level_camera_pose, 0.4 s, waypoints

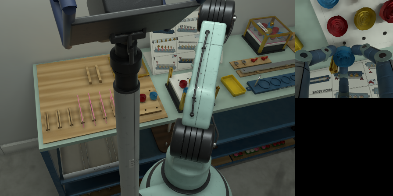R 321 897 991, 0 100 0, -89 0 46, 31, tips 0 -24 147, 21 12 146, -20 11 147. Base. Camera 1030, 5 75 66, 100 -7 0
R580724498500600500411500546031t500500500i500500500m500500500 B500500500

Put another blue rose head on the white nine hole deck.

R580729498500600500411500546016t500505499i494497498m506497498
